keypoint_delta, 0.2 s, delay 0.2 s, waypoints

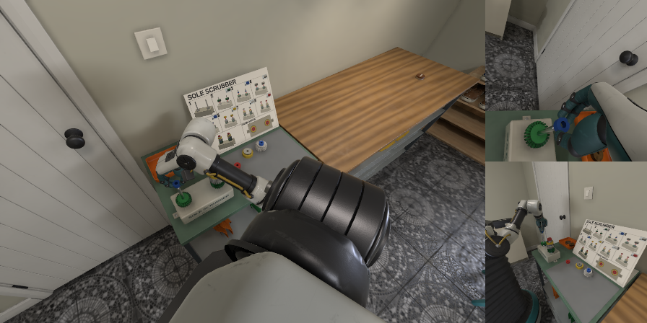R -212 554 343, 0 100 0, -100 0 -1, 16, tips 15 32 124, 24 64 126, 6 63 125, -10 43 56, -22 41 51. Base. Head -57 52. Camera 750, 0 79 61, 100 0 0

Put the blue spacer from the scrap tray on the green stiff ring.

R498510502487500499515500499t501507498i499495499m500498500r500500500l500500500 B500500500 E501500
